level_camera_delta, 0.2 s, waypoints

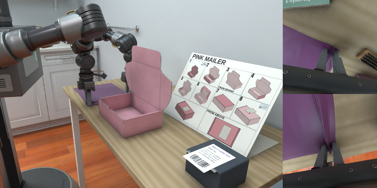R -262 411 1026, 0 100 0, 44 0 -90, 15. L -68 410 1126, -10 99 -9, 62 0 -78, 16. Base. Camera 425, 0 34 94, 100 0 0

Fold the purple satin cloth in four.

R499502503500500500495 L498502503500500500494 B500500500
